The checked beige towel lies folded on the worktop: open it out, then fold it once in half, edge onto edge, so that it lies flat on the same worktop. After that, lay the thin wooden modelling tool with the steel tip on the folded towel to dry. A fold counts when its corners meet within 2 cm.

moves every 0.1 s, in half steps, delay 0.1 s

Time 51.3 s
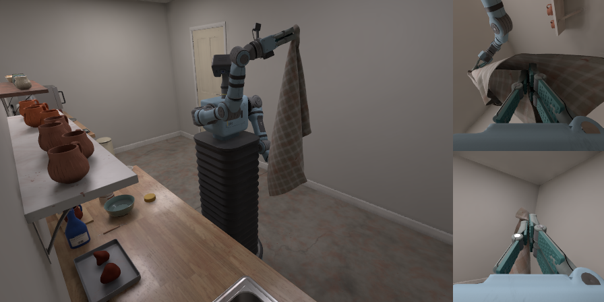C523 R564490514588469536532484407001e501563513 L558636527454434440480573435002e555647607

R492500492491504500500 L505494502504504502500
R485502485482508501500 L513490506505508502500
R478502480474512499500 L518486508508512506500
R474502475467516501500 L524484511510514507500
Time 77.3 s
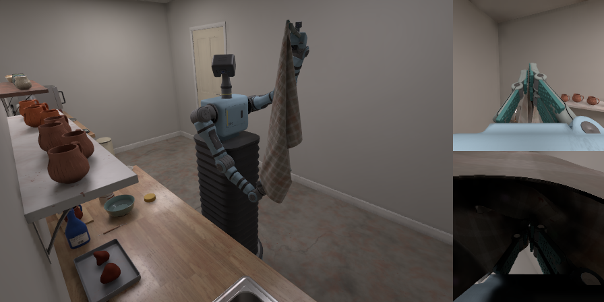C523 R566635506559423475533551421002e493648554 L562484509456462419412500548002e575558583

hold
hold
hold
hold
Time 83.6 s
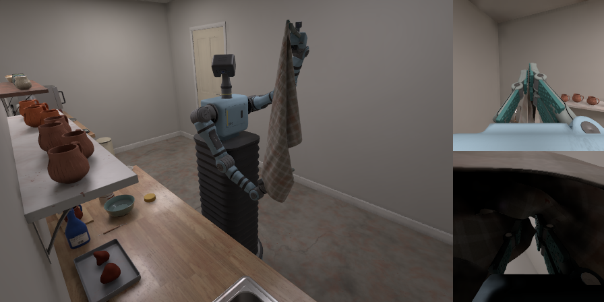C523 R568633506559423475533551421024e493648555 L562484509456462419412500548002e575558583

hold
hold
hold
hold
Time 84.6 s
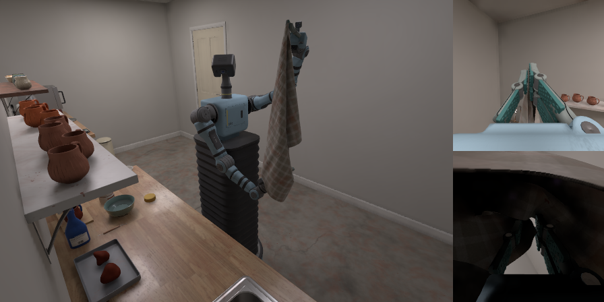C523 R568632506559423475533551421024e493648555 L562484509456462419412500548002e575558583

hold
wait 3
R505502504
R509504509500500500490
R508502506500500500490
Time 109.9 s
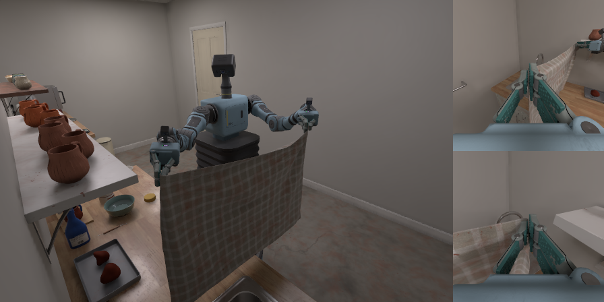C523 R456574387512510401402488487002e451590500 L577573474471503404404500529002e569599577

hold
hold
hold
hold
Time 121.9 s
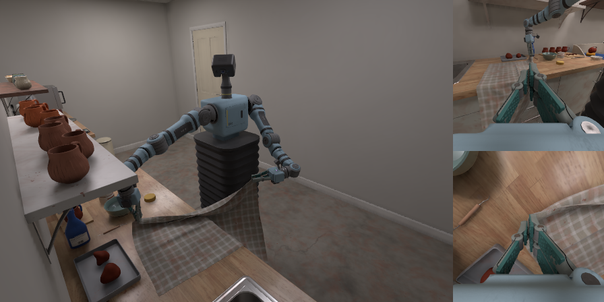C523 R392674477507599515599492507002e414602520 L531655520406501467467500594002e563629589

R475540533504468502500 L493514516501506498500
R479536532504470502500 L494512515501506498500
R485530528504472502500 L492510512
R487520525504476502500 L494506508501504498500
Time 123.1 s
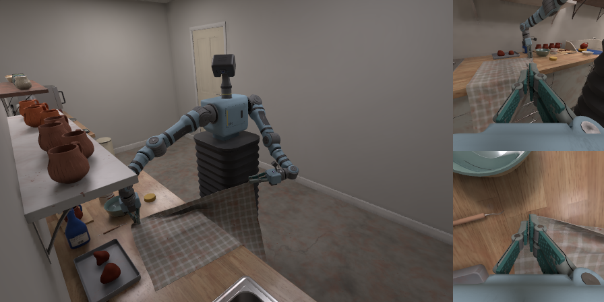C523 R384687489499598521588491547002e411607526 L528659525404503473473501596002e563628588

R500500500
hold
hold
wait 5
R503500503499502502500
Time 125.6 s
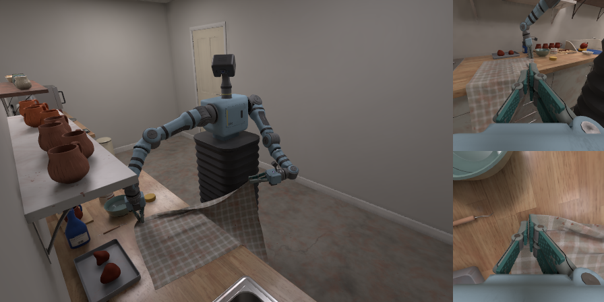C523 R388687491496598520589494544002e406597527 L528660525404503473473501596002e563628588

R491500496500496500500 L494512519
R491500496 L494514519499502502500
R490500493501498498500 L493516521499504502500
R490500493501498498500 L493516521500504504500
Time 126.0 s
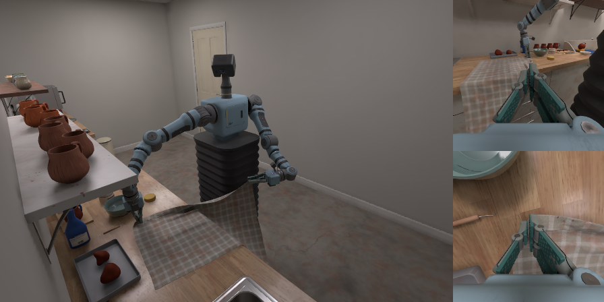C523 R386687490497598520589494546002e407601528 L527663529403502474474500597002e561632591

R492500494 L494516519
R493500497500498500500 L495512517
R495502498500498500500 L496510514500502500500
hold
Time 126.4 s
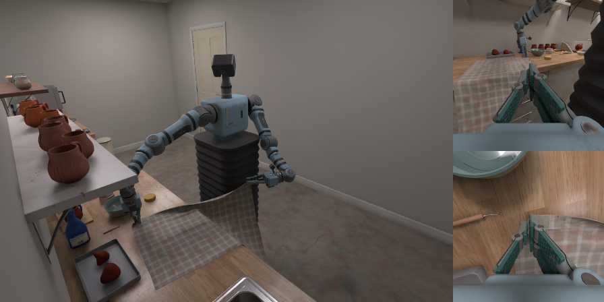C523 R384687489498598521588492547002e409605527 L526666532403501476476500597002e560634593

hold
hold
hold
hold
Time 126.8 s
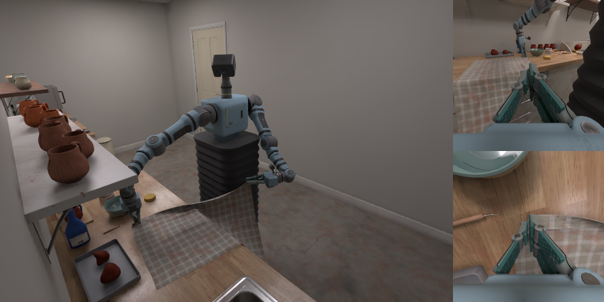C523 R384687489498598521588492547002e410606527 L526666533403500476476499597002e560634593

hold
hold
hold
hold
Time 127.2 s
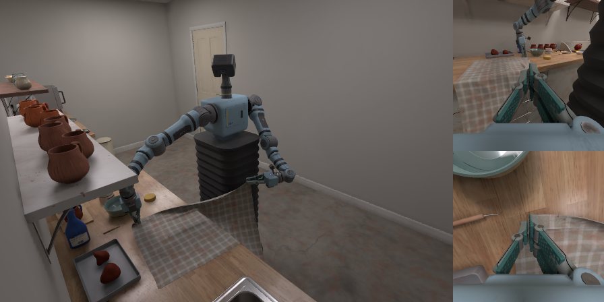C523 R384687489498598521588492547002e410606527 L526666533403500476476499597002e560634593

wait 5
R500500500500500500513
hold
hold
R499500502
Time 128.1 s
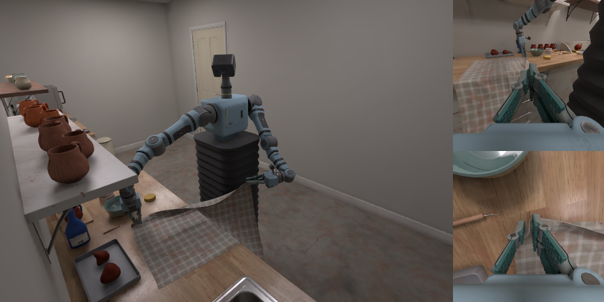C523 R384687489498598521588492547015e410606527 L526666533403500476476499597002e560634593

R497500501500498500509
R496498498499498502500 L499500502
R493498497498498504510
R487498494499498506500
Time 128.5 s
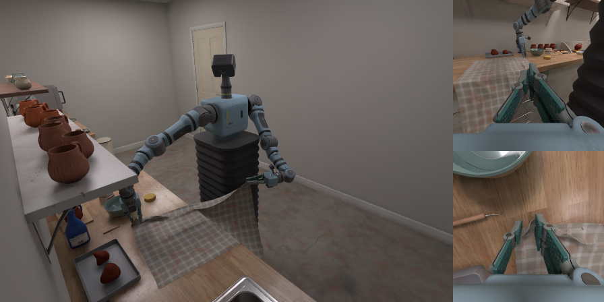C523 R384687489497598521588493548026e410607526 L525666533403500476476499597002e560634593

R484498491499496508505
R485498489500496511500
R483496488499496513500
R485496489500496515500
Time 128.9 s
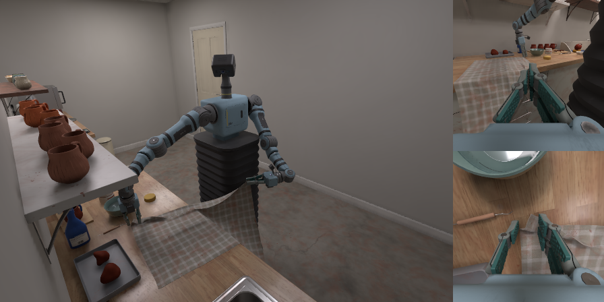C523 R380687487490598520587498550036e411608525 L525666533403500476476499597002e560634593

R491488490503492517506
R504474491513488515500
R517456490519484511503
R527442488522482505500
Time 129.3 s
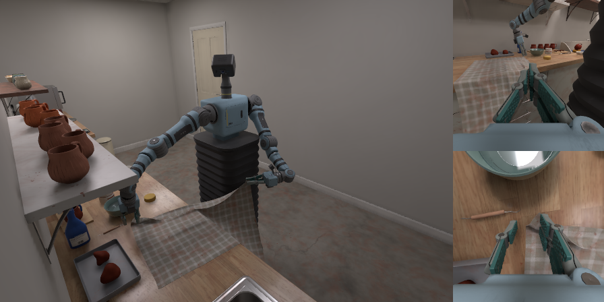C523 R379683485479595524583504555045e413608524 L525666533403500476476500597002e560634593

R539436491521480496500
R554438496520480485500
R558444502518482479505
R553456504513486480500
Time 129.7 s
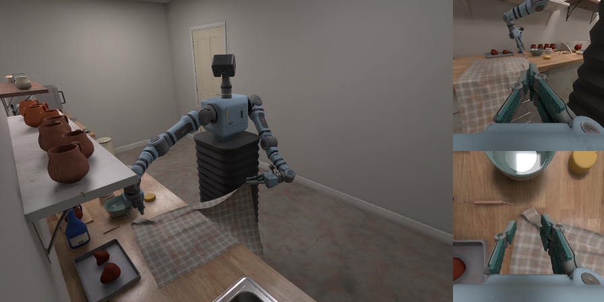C523 R388670482479592534574493567048e415605520 L525666533403500476476499597002e560634593

R538472504509492484500
R518486504
R507496503
hold
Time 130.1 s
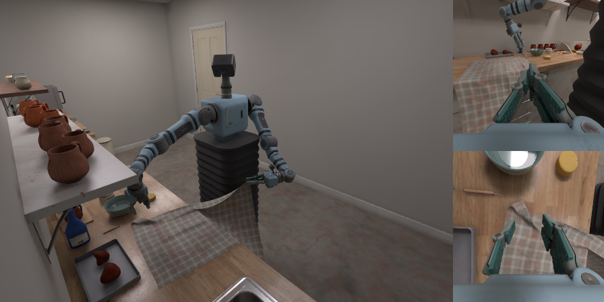C523 R394665483484591537570483570051e415602519 L525666533403500476476499597002e560634593

hold
R503502503502494496500
R505506502501486492495
R509512504502472486500
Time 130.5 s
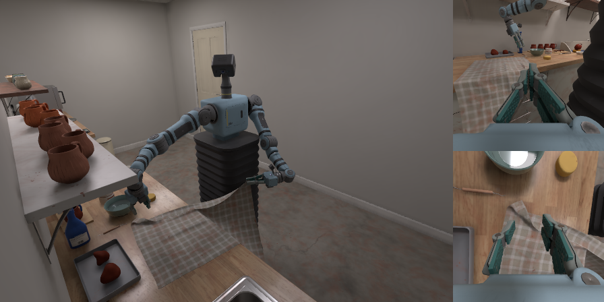C523 R395666483485591538568482571051e415602519 L525666533403500476476499597002e560634593

R512518508503462479491
R514522508502454475500
R515524506504452471496
R515522506504450471500
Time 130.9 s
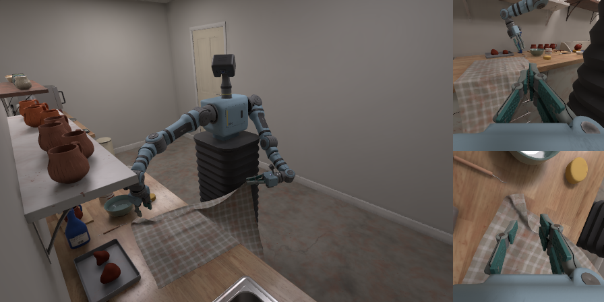C523 R397670484488593536542472586039e413601521 L525666533403500476476499597002e560634593

R516524507504450471497
R514522508504454476500
R512522508503460477500
R507524510502474486500
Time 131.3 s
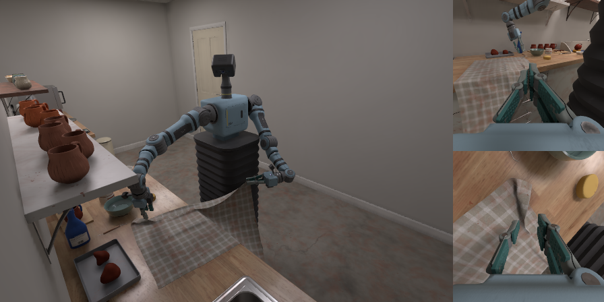C523 R400675486494593536505464593034e413604522 L525666533403500476476499597002e560634593

R504528511501486492500
R502532514499496497500
R501536513
R498534514
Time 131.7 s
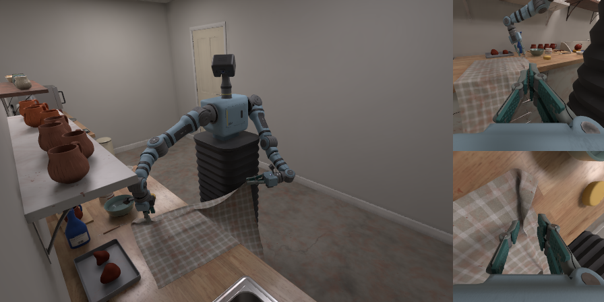C523 R401681488496593536494464593034e413607523 L525666533403500476476499597002e560634593

R500526511
R499514506
hold
R500500500
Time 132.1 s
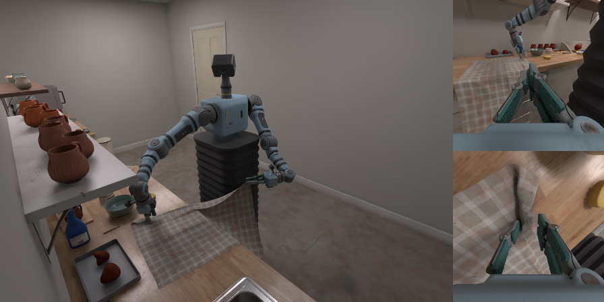C523 R401686490496593536494464593034e413610525 L525666533403500476476499597002e560634593

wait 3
R500500500
R501500498
hold
hold
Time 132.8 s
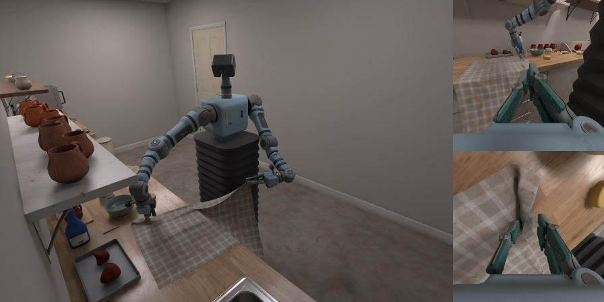C523 R401686490496593536494464593034e413610524 L525666533403500476476499597002e560634593

hold
R502502501500500500489
R500504500500500500477
R499506502
R499506502500500500483
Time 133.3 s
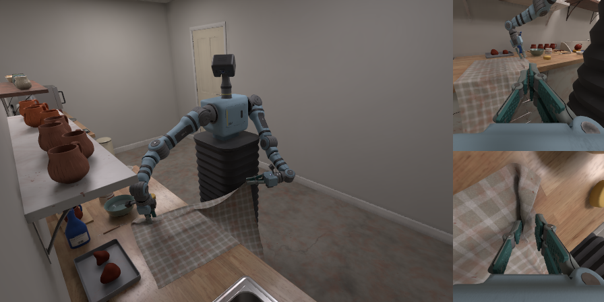C523 R401686490496593536494464593017e414611524 L525666533403500476476499597002e560634593

hold
R502504501
hold
hold
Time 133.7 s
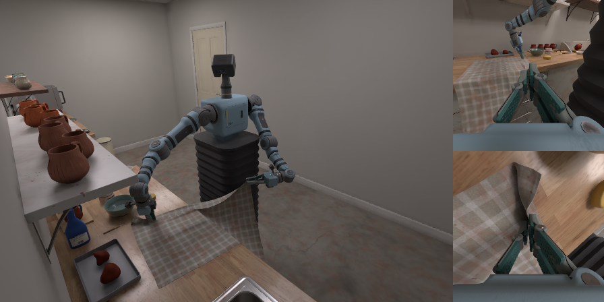C523 R401687490496593536494464593002e414612524 L525666533403500476476499597002e560634593

hold
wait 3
R500500500
hold
R500492500503498499500 L498506504
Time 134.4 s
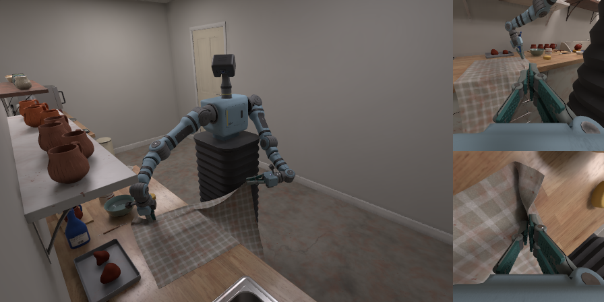C523 R401687490496593536494464593002e415612524 L525666533403500476476499597002e560634593

R497484501503496497500 L497514507501500498500
R497478501504494495500 L498518510
R499476502504494495500 L498520510500500496500
R498474504507492494500 L497522512500502496500
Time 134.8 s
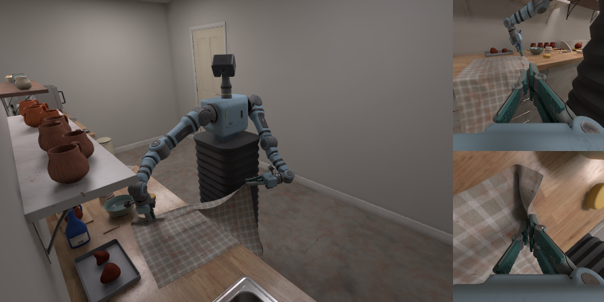C523 R400684490497593538491462592002e415611523 L525669534403501476476499597002e560635593

R498474505507492494500 L497522512500502496500
R497474507508490497500 L497522512502502496500
R494476508509488500500 L497522512502500496500
R491476509511486500500 L495522511500500496500
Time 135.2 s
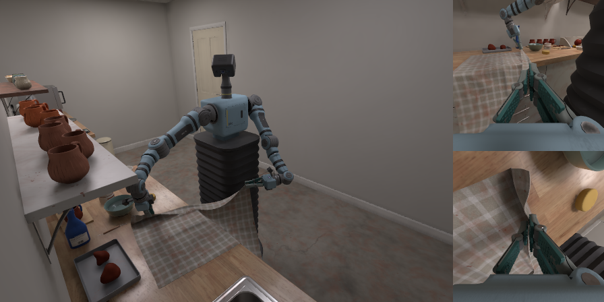C523 R400679490497591542484458589002e414609522 L524674536403504477477500597002e562634593

R491478511513484501500 L495522511500500496500e503498499
R492482512512486503500 L497520512502500496500e502500501
R493486510509488504500 L498518510502500496500e493512510
R497490507505492502500 L499510508
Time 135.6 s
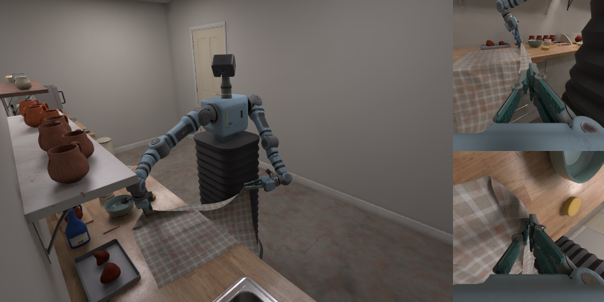C523 R398675492491587548476452584002e416608521 L523678539403506476476500597002e562634593

hold
hold
hold
R500500500 L500500500
hold
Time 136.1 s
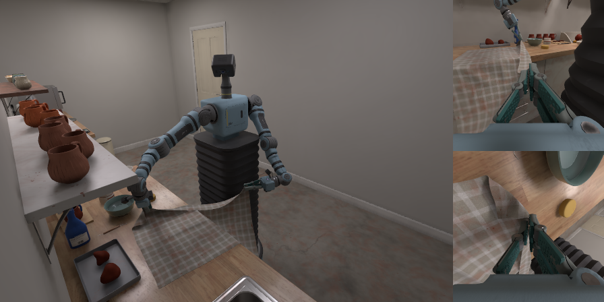C523 R398674493490587549474450583002e415608521 L523679539403507476476500597002e561636595

hold
hold
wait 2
R495504507502494501500
R492508514504490502500
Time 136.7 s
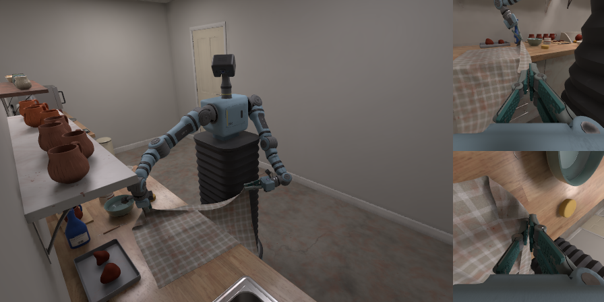C523 R398674493489587549474450583002e415608521 L523679539403507476476500597002e561636595

R487514518505486504500
R485516520507484505500
R486516518504484502500
R489516515502488501500
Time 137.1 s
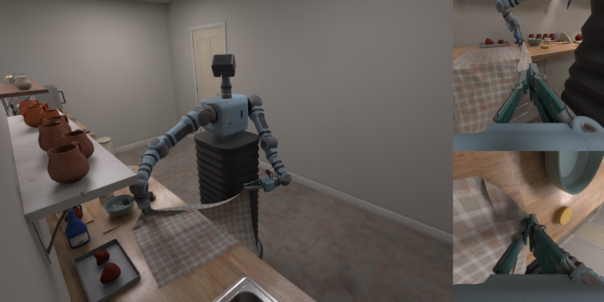C523 R395677496482584551467446578002e414609523 L523679539403507476476500597002e561636595

R489518515499490497500
R491520511498494495500
R491520509498494495500
R491522509498494495500
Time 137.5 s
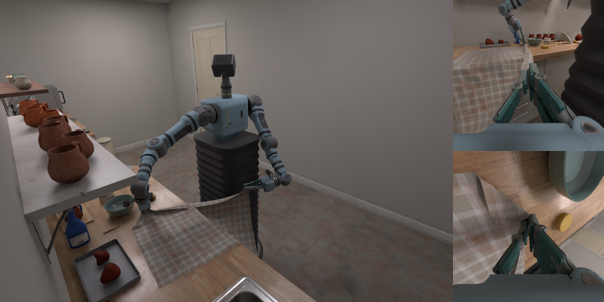C523 R393681499481585549461448576002e412609525 L523679539403507476476500597002e561636595

R494520508497494497500
R495520507497494497500
R496518505
R496516505499496497500
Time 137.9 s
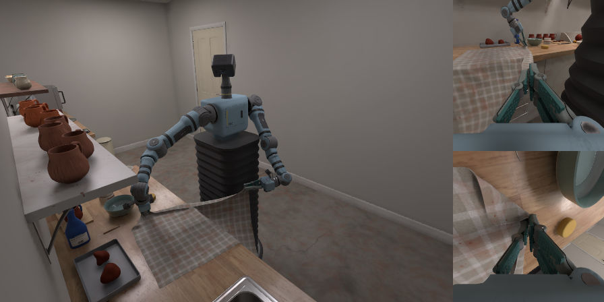C523 R392686501481586547457450575002e411610527 L523679539403507476476500597002e561636595

R498510504
hold
hold
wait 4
R501496498498504504500
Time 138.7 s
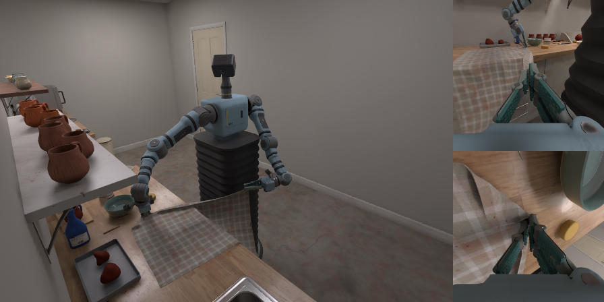C523 R391688501481587547455450574002e411611527 L523679539403507476476500597002e561636595

R503492497498510510500
R505488498495518517500
R506484496493522521500
R508482497492526523500
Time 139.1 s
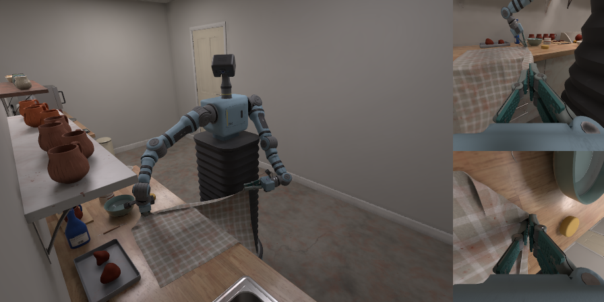C523 R392686500478586546467449579002e410610527 L523679539403507476476500597002e561636595

R508484497492528523500
R505490498490528522500
R503494497488528521500
R503494499487528520500
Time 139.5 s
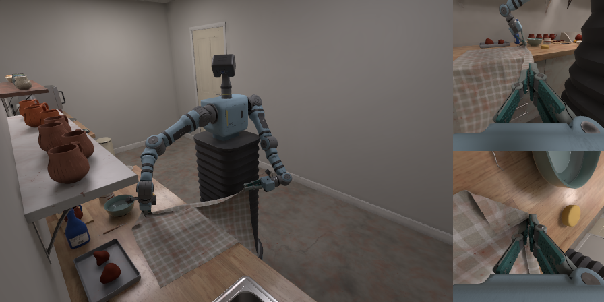C523 R393683500473585545491451587002e409607527 L523679539403507476476500597002e561636595

R503494499487528520500
R503496499487528518500
R503496499487528518500
R503496499487530520500
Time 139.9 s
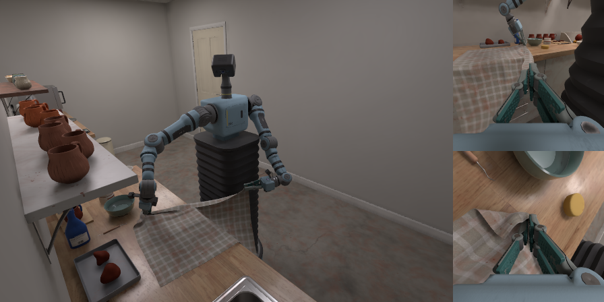C523 R394683499469585543515460590002e408604527 L523679539403507476476500597002e561636595

R503494499487530520500
R503496499487528520500
R502496501487528518500
R502498501489522515500
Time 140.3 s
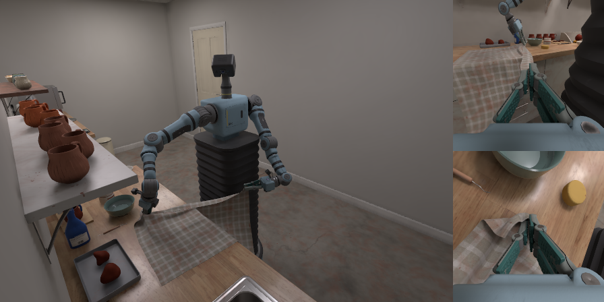C523 R394682499466584541538472588002e408603527 L523679539403507476476500597002e561636595

R502498501492516512500
R500498500495508507500
R500498500
hold
